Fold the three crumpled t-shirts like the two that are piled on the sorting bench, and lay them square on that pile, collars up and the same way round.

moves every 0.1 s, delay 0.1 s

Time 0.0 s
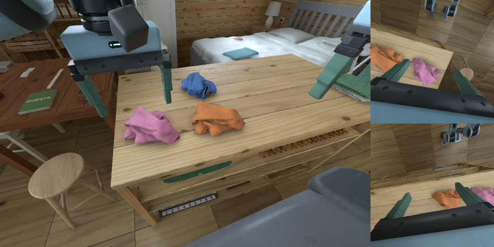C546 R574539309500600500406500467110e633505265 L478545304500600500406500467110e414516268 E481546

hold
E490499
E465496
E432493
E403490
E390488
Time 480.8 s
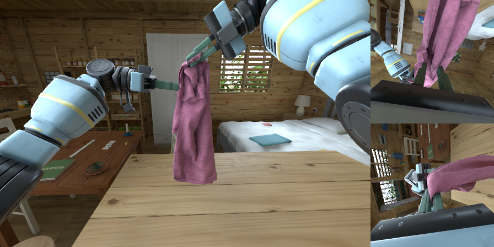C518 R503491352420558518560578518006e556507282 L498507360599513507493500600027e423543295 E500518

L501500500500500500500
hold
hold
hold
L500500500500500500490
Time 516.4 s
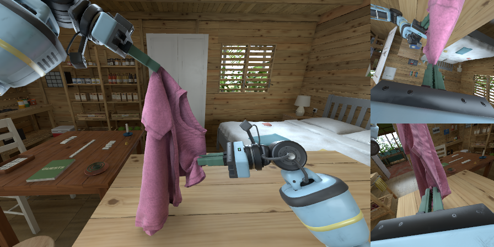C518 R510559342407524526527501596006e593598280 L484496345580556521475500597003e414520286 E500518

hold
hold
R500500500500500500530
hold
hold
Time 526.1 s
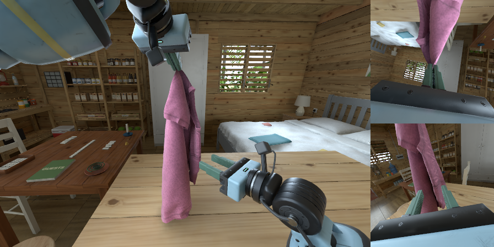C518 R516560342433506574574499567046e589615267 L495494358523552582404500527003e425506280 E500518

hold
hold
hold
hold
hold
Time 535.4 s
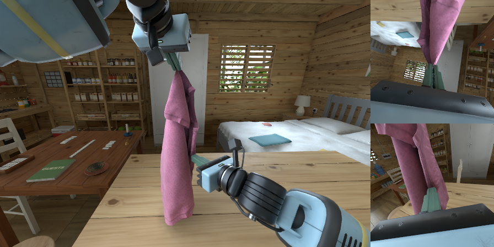C518 R507562351444511582583500557000e604588280 L495494358523552582404500527003e425505280 E500518

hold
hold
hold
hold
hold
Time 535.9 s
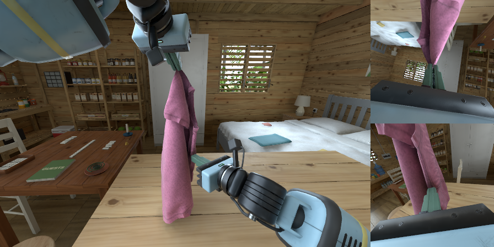C518 R507562351444511582583500557000e604588280 L495494358523552582404500527003e425505280 E500518

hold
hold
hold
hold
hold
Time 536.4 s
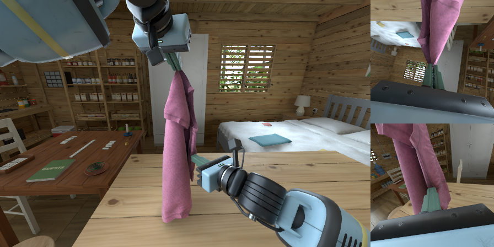C518 R507562351444511582583500557000e604588280 L495494358523552582404500527003e425505280 E500518

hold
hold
R502499497500500500514 L500500500500498500500
R505499494500500500509e508496497 L500500500500497500500
R508499491500499500500 L500499499500496500500
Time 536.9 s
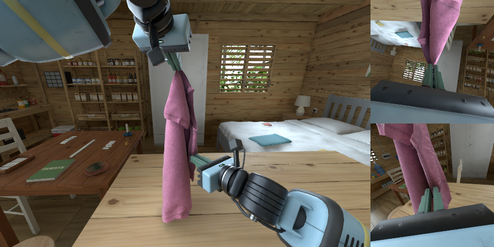C518 R508562350444511582583500556013e605587279 L495494358522553582403500525003e426505280 E500518

R510498488500498500504 L499499498500495500500
R512498487 L500499498500494500500
R512498488500498500509 L500499497500492500500e510499500
R510500491 L500499497500490500500
R509501495500499500506 L500500498500489500500
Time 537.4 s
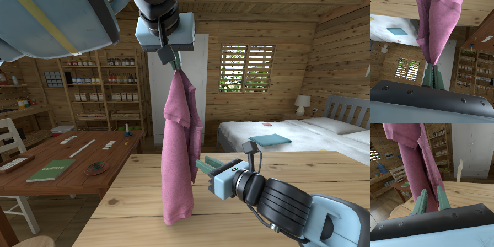C518 R514561344442511580581500559025e613585275 L495493356511553584401501512003e430503279 E500518

R507501497 L500500498500489500500e515498500
R507501498500500500507 L499502498500489500500
R507500498 L500502497500488500500
R507500498500500500506 L500500496500488501500
R506500498 L500499495500488501500
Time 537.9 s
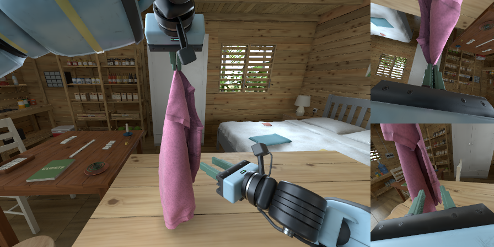C518 R518561342441511580581500559044e616585272 L495494355493553585400500491003e438501278 E500518

R504500498500500500505 L500500495500489500500
R503500499 L500500495500489500500
R503500500500500500503 L500500496500490500500
L500499496500492500500
R501500500 L500499497500494500500
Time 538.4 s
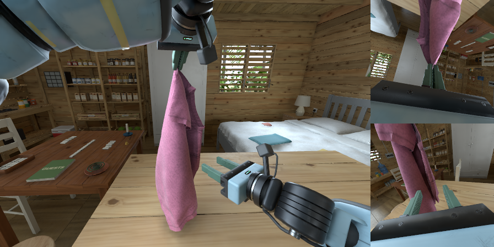C518 R519561342441511580581500559052e618585270 L495494353477553582404500473003e446500276 E500518

hold
hold
hold
L500500499
hold
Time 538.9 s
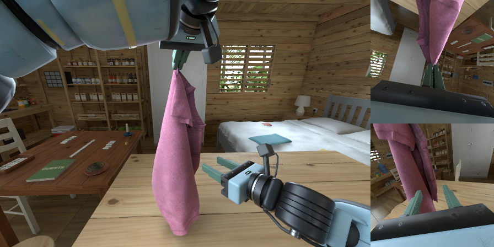C518 R520561342441511580581500559052e618585270 L495494352475553581405500470003e448500276 E500518

hold
hold
hold
hold
hold
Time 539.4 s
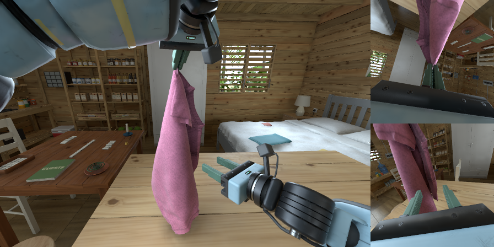C518 R519561342441511580581500559052e618585270 L495494352475553581405500470003e447500276 E500518

hold
hold
hold
hold
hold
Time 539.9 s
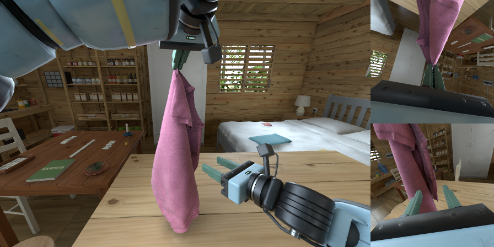C518 R519561342441511580581500559052e618585270 L495494352475553581405500470003e447500276 E500518

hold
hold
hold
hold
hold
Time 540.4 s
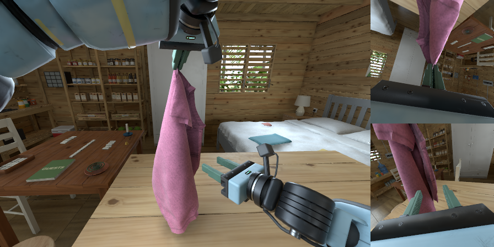C518 R519561342441511580581500559052e618585270 L495494352475553581405500470003e447500276 E500518

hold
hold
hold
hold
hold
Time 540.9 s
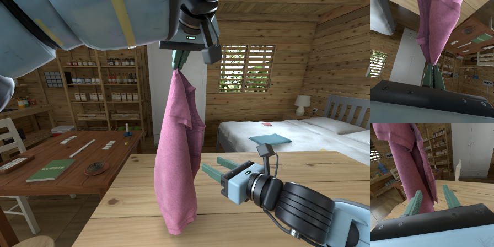C518 R519561342441511580581500559052e618585270 L495494352475553581405500470003e447500276 E500518

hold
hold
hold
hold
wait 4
R498501503500499500497
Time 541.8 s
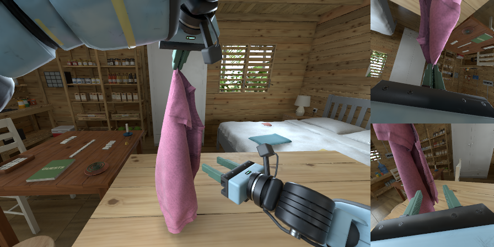C518 R519561342441511580581500559052e618585270 L495494352475553581405500470003e447500276 E500518

R496501506500498500490
R493501509500497500500
R491500511500497500500
R489500512500496500500e494494508
R489500510500496500493
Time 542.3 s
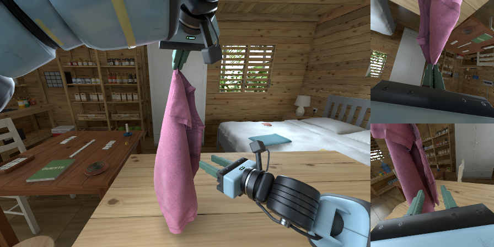C518 R515562347437511577577500563042e615583273 L495494352475553581405500470003e447500276 E500518

R491499508500497500500
R494501505500498500500
R497500503
hold
hold
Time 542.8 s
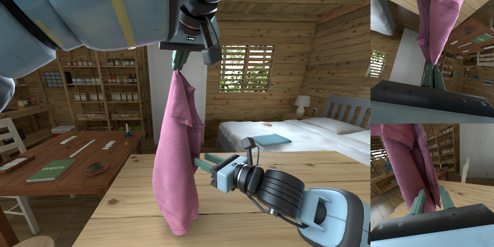C518 R513562349434511575575500566035e613582276 L495494352475553581405500470003e447500276 E500518

hold
hold
hold
hold
hold
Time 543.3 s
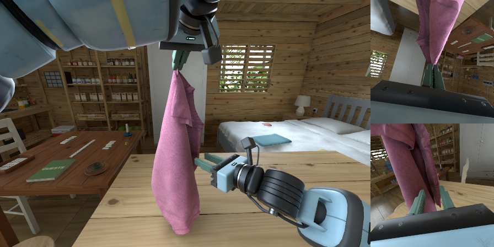C518 R513562349434511575575500566035e613582275 L495494352475553581405500470003e447500276 E500518

hold
hold
hold
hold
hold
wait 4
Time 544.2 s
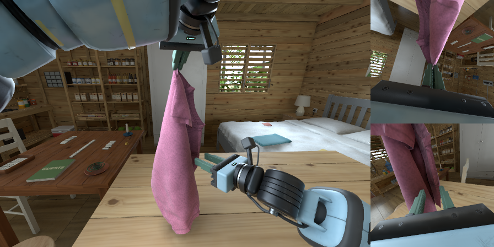C518 R513562349435511575575500566035e613582275 L495494352475553581405500470003e447500276 E500518

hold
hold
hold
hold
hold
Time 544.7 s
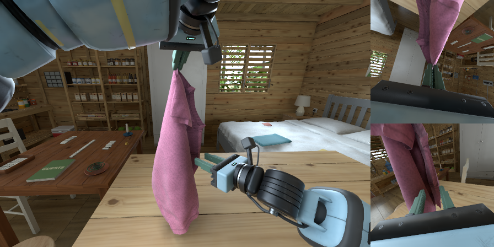C518 R513562349435511575575500566035e613582275 L495494352475553581405500470003e447500276 E500518

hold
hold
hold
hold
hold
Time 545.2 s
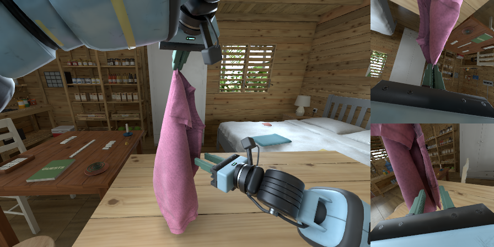C518 R513562349434511575575500566035e613582275 L495494352475553581405500470003e447500276 E500518

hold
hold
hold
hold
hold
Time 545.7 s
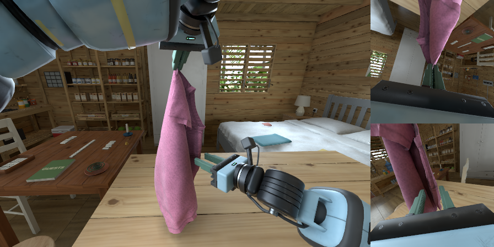C518 R513562349434511575575500566035e613582275 L495494352475553581405500470003e447500276 E500518

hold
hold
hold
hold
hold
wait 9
